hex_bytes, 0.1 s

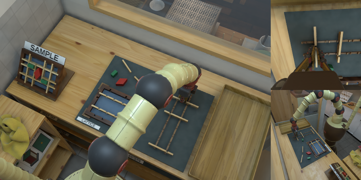R 222 1308 605, 0 100 0, -45 0 -89, 7. Camera 1352, -1 89 45, 100 2 0

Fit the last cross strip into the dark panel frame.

7FE8037957FD8017F2FF3
